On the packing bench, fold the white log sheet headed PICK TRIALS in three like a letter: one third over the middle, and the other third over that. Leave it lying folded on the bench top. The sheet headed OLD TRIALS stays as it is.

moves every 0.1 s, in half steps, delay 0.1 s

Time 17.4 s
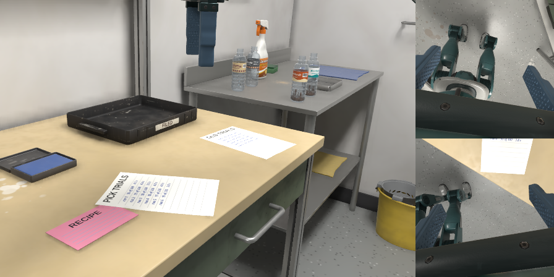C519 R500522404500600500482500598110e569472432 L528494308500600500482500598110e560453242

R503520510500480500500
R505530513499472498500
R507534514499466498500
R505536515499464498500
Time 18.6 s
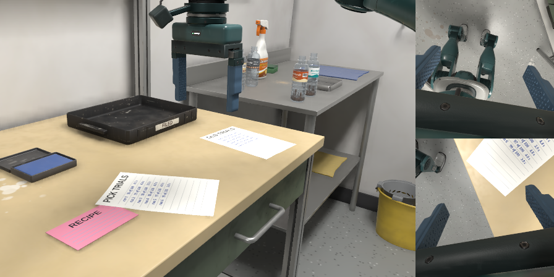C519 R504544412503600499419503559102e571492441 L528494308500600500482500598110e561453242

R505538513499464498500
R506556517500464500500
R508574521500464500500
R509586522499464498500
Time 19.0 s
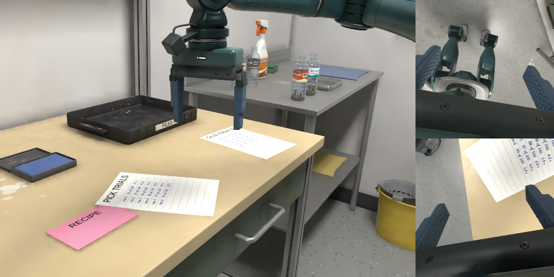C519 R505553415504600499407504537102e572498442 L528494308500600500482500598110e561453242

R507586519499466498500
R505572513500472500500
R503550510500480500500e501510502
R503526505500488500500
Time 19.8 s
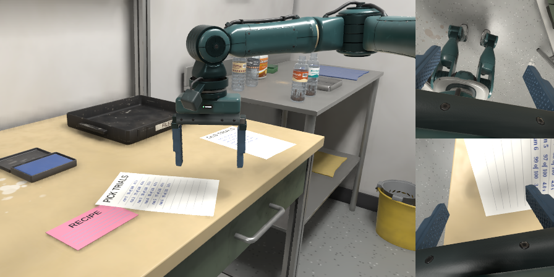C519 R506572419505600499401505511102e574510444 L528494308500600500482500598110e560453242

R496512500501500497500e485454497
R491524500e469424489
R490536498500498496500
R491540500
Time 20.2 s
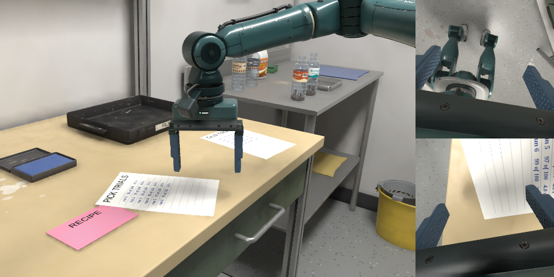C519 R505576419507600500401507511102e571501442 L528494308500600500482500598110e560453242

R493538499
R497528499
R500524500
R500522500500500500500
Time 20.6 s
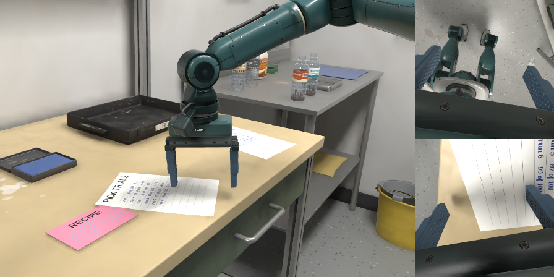C519 R505583419508600499401508511102e565496440 L528494308500600500482500598110e560453242

R502514499500504500500
R505504497500512500500
R509500495500518500500
R509498495500522500500
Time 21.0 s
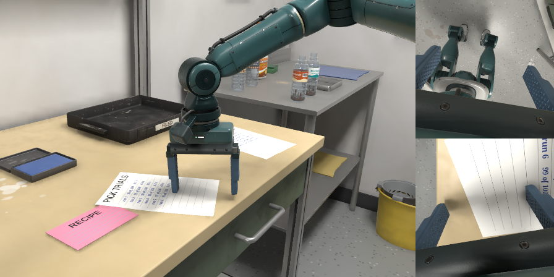C519 R505586419509600499402509517102e564496439 L528494308500600500482500598110e560453242

R511500495500526500500
R512500494500528500500
R511500495500528500500
R510500493500528500500
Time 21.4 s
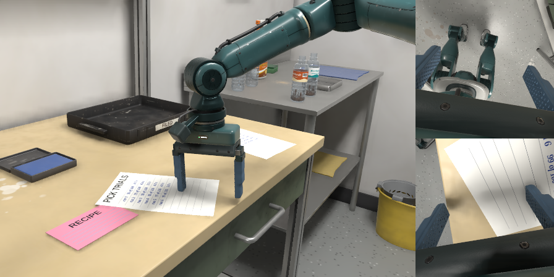C519 R508585417508600497407508536102e567498441 L528494308500600500482500598110e560453242

R509500495500526500500
R507500496500524500500
R505500497500520500500
R505502497499516498500
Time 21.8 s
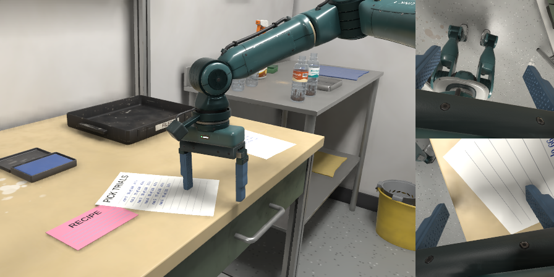C519 R509586416507600496415508553102e570502442 L528494308500600500482500598110e560453242

R504500498
R502500499500502500500
hold
hold
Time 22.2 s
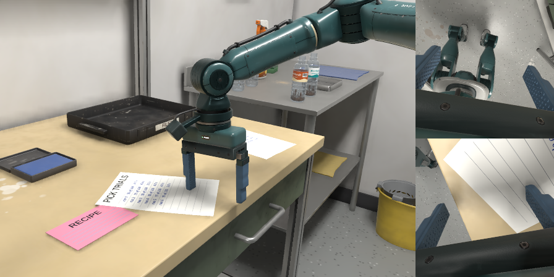C519 R510586416507600495418509557102e571504443 L528494308500600500482500598110e560453242

R496494502500486500500
R495488503500470500500
R491488505500460500500
R488494506500456500500
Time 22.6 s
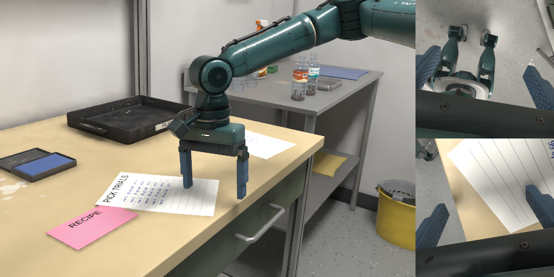C519 R509584416508600496409509541102e570501442 L528494308500600500482500598110e560453242

R484500508500456500500
R484502508500460500500
R489506505500472500500
R492510502500484500500
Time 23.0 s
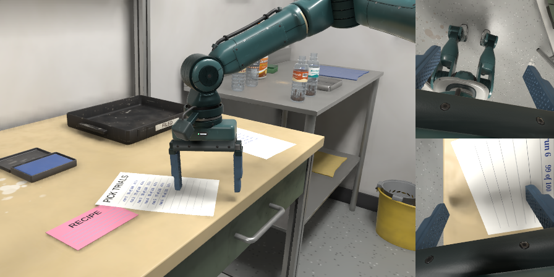C519 R506584418509600499401509514102e565496440 L528494308500600500482500598110e560453242

R498516501
R500516500
R504512500500506500500
R508510498499512498500
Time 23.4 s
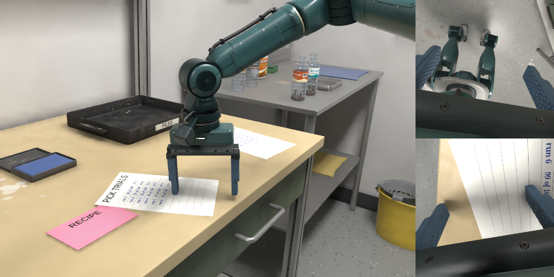C519 R505586418508600499401508511101e563495439 L528494308500600500482500598110e560453242

R511510499499518498500
R515510499500524496500
R517508498500528496500
R517508498500530496500
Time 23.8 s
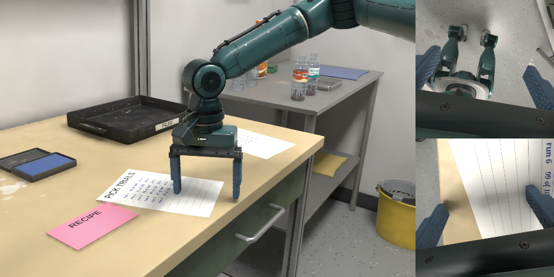C519 R506586417506600498404506527102e566497440 L528494308500600500482500598110e560453242

R517508498500530496500
R519508497499530494500
R516508496499528494500
R514508497497526495500
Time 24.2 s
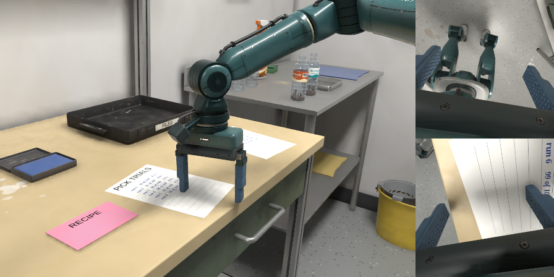C519 R508586416506600496412507547102e569500442 L528494308500600500482500598110e560453242

R513508500497522495500
R513508500499516494500
R512510501500510496500
hold
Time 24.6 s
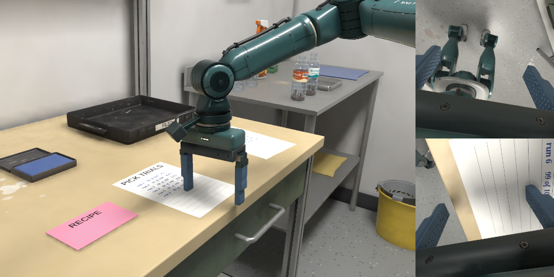C519 R509586416505600496417507556102e570502442 L528494308500600500482500598110e560453242

hold
R519514493503500501496e536576513
R528518493509502509500e567622513
R533518494511504512500
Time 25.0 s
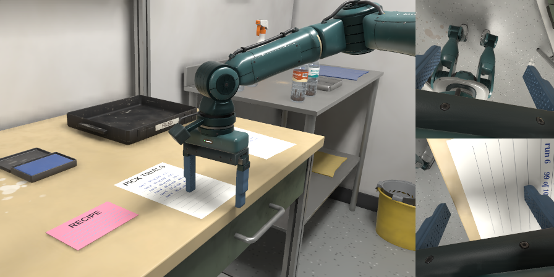C519 R510587414499600500417499556098e578517444 L528494308500600500482500598110e560453242

R535522489516502519497
R541530479524500530500
R547534478532500540494
R545534479533502544500
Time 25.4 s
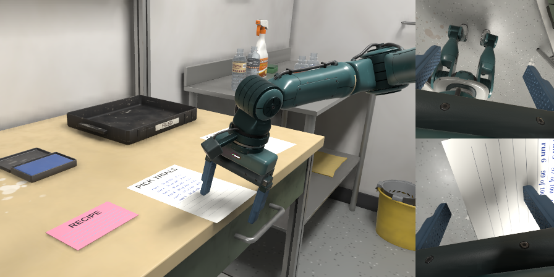C519 R516590411478596515420474554092e589528443 L528494308500600500482500598110e560453242

R534532483533502542492
R520528490532500540500
R510526497528500537490
R502520504524500533500
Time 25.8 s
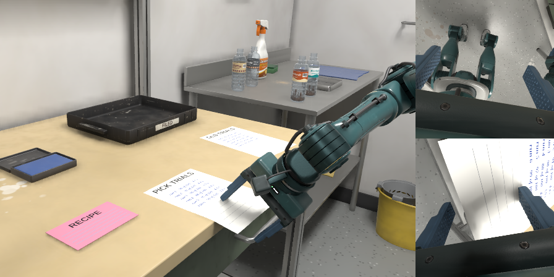C519 R521593408446576538438435543082e602536440 L528494308500600500482500598110e560453242

R498518505517500525483
R494510505508500512500
R497506504499500498478
R497506504
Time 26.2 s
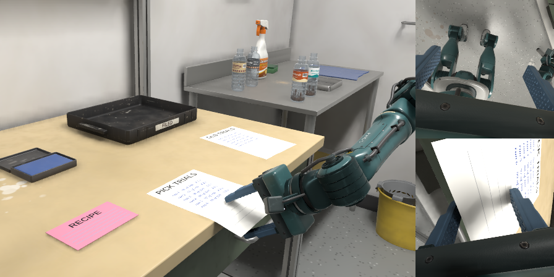C519 R519592409433559546452419534061e606542437 L528494308500600500482500598110e560453242

R499508503496500493500
R501510502
R501512502
hold
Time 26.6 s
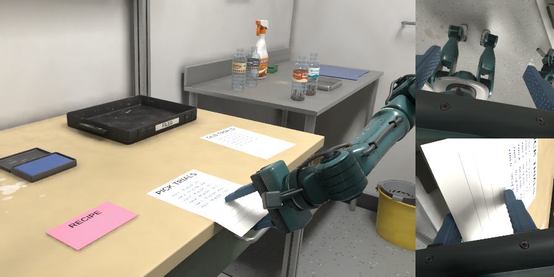C519 R518591410434560546451420534050e605540438 L528494308500600500482500598110e560453242

hold
R501508502484502477490
R501502502472502458500
R503500501465502448500e479482511
R507504496460502444500
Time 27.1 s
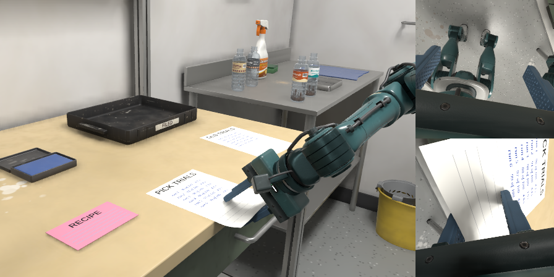C519 R518590410446575538438434542042e602536440 L528494308500600500482500598110e560453242

R506502495457502441500
R504500495456502440500
R505500493456502440503
R503498492457500441490
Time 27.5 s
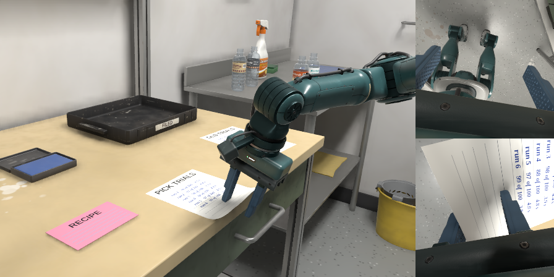C519 R519588409488599509419485556042e591530443 L528494308500600500482500598110e561453242

R498498496463500449500
R492498502469500457490
R495500507476500465490e420366498
R491504509480502474490e416362480
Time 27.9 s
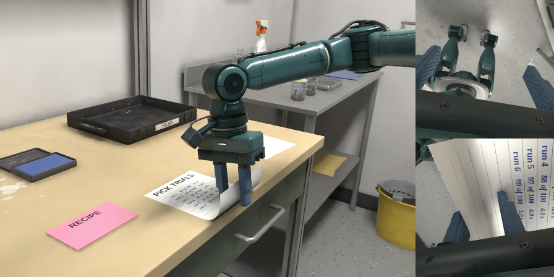C519 R518586410519597487420523555031e574510444 L528494308500600500482500598110e561453242

R488506508484502477490
R490508503486500480490
R490510503488500486496
R497506499
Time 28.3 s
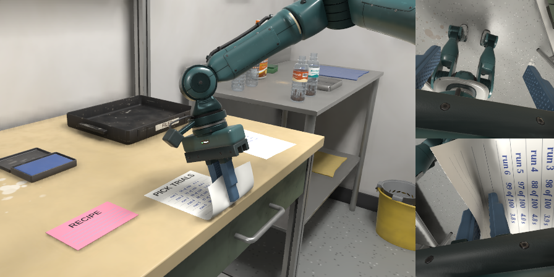C519 R516586411533592477425540552011e560496438 L528494308500600500482500598110e560453242

R505506497501502502520
R514506497508502512500
R519508497514500518524
R521512498513500516500
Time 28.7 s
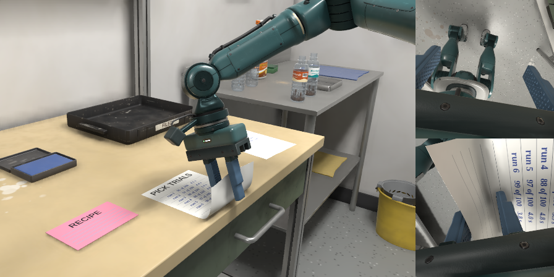C519 R517585410528594481423534554034e564498440 L528494308500600500482500598110e560453242

R518514495512502514500
R514516493511502512500
R515514495512502514510
R517514494512500514500
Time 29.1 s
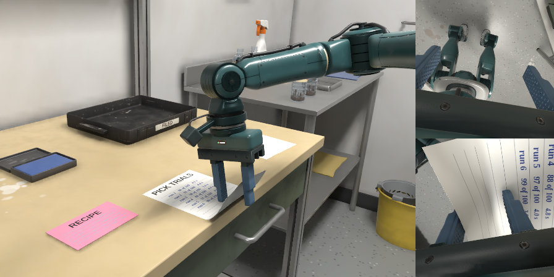C519 R519585408513599490419516556054e581522444 L528494308500600500482500598110e560453242

R514508497510500511500
R509494500505502504500
R501482502502502499516
R489480505500500500500
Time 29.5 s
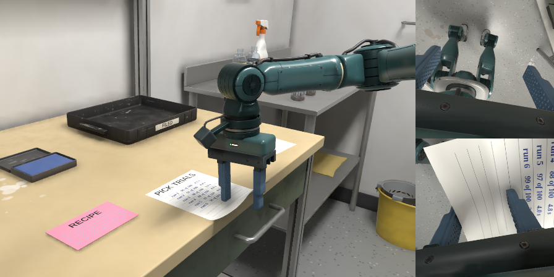C519 R521585408507600495418508557060e585527443 L528494308500600500482500598110e560453242

R483486511500500500524
R479494515
R475502517500500500523
R472508516
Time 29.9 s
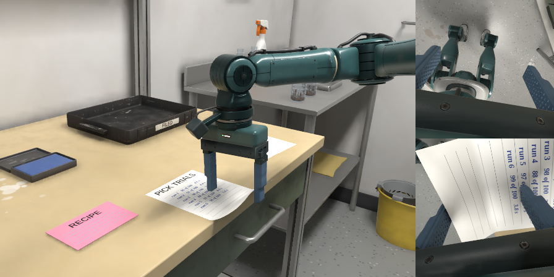C519 R517582411507600495418509557092e583524444 L528494308500600500482500598110e560453242

R478514514500500500513
R492520506
R500518500498500496494
R497504499492498488500
